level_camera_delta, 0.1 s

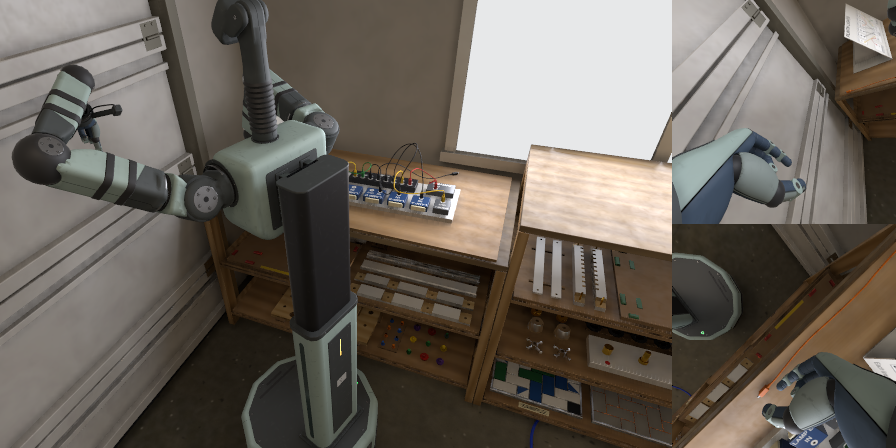R -197 867 1426, 81 49 -33, -35 85 40, 12, tips 12 22 104, 13 57 105, 6 36 62, -8 34 56. L -636 494 1048, 0 100 0, 49 0 -87, 11, tips 13 -23 105, 13 -56 105, 5 -36 62, -8 -34 55. Base. Camera 996, -2 58 81, 100 3 0

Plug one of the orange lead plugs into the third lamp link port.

R503505499485489503500t501500500i500500500m500500500r500500500 L500500500500500500499t500501499i500500500m500500500r500500499 B500500500
